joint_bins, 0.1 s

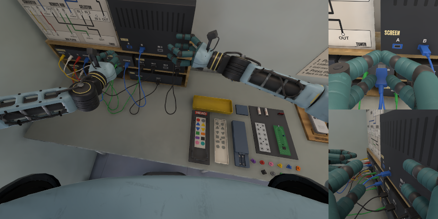R joints 64 55 -80 105 19 15 143, 555 -38 1109, 47 88 3, 88 -47 0, 49, tips 19 -33 131, 19 33 131, -19 33 131, -19 -33 131. L joints 70 68 -95 130 -16 -57 -172, 557 202 1058, 98 -11 -19, -11 -99 0, 0, tips 19 2 129, 19 -7 131, -19 -16 131, -19 11 130. Torso joints 734. Base. Head 0 60. Camera 120 1 1417, 49 0 -87, 0 -100 0

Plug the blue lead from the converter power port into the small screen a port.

128 128 128 128 128 128 128 113 128 128 128 128 128 128 128 128 128 128 128 128 145 120 116 122 140 130 129 0 128 128 128 128 128 128 128 128 128 128 128 128 128 128 128 128 128 128
